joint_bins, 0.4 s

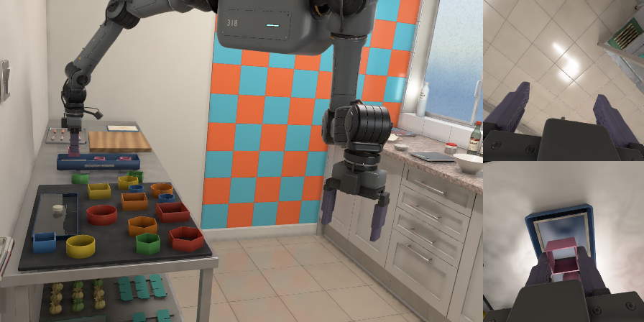R joints 9 83 -77 58 -22 22 112, 140 -752 79, 1 0 -100, -54 -84 -1, 39. L joints -16 -5 29 122 14 -106 -43, 273 421 190, 0 0 -100, 0 -100 0, 94. Torso joints 669. Base. Camera 1080 726 524, -78 -57 -26, -61 79 9

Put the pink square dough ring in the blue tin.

128 126 128 125 129 129 128 99 128 128 128 128 128 128 128 255 128 128 128 128
